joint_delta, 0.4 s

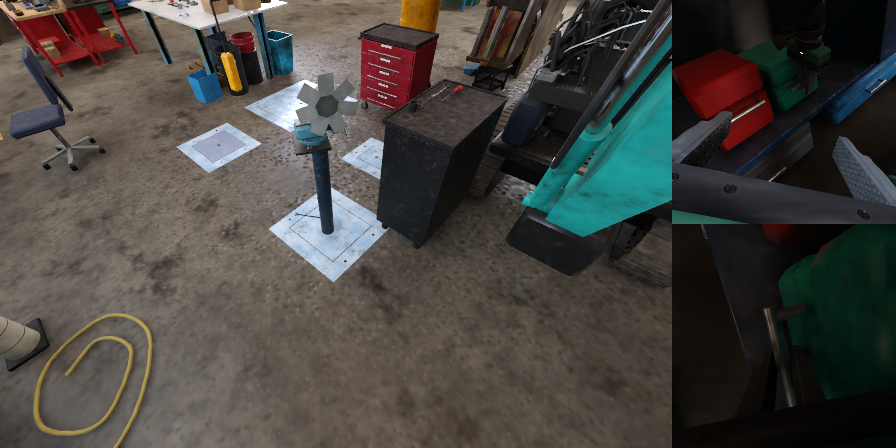R joints -6 95 38 66 89 -37 -8, 544 43 65, 24 1 -97, 97 1 24, 18. L joints 103 80 16 124 55 40 -36, 295 295 231, 75 -52 -40, -66 -64 -40, 110. Torso joints 296. Base. Camera -979 -1250 1703, -45 -47 -76, -69 72 -4

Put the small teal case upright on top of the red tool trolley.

R497514503479505500486497 L500500500500500500500500
